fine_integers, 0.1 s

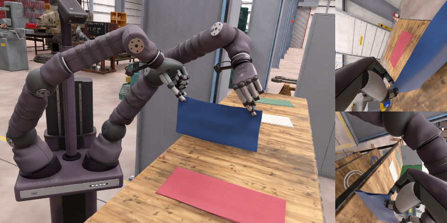R 431 376 1339, 46 47 -76, -71 70 0, 0, tips 14 31 141, 15 46 142, 7 38 65, -9 37 57, -23 35 51. L 602 537 1340, 38 37 -85, -71 71 -1, 0, tips 15 -31 141, 15 -46 142, 7 -38 66, -9 -37 57, -23 -35 52. Camera 1225 18 1575, -89 34 -32, 33 94 7
43077,37626,133931,-9462,22715,3559,0,1379,3093,14101,1487,4594,14212,707,3766,6504,-901,3666,5726,-2343,3544,5146,60187,53660,133998,-10008,24067,2814,0,1457,-3069,14069,1484,-4609,14204,702,-3805,6573,-897,-3660,5726,-2337,-3534,5168

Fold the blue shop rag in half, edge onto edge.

42537,37527,134530,-9457,22715,3551,0,1566,4661,13672,1706,3318,13672,698,3771,6500,-899,3596,5762,-2274,3467,5205,59788,53510,134625,-10004,24080,2798,43,1561,-4483,13666,1691,-3300,13598,687,-3720,6589,-896,-3658,5782,-2289,-3507,5206
